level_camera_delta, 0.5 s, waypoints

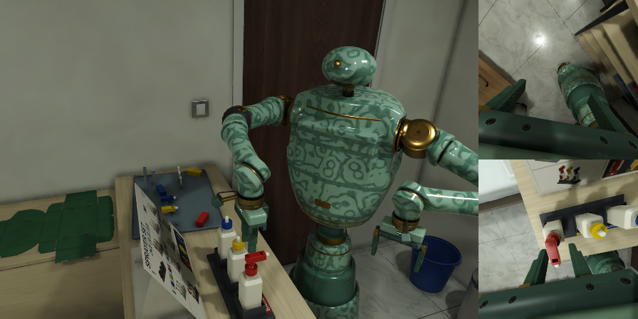R 35 603 767, 0 100 0, -33 0 94, 37. L 468 703 826, 0 100 0, -82 0 58, 110. Base. Camera 1694, 1 42 91, 100 -1 0

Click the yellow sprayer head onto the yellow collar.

R436499593500501500501 L500500501500500500500 B500500499
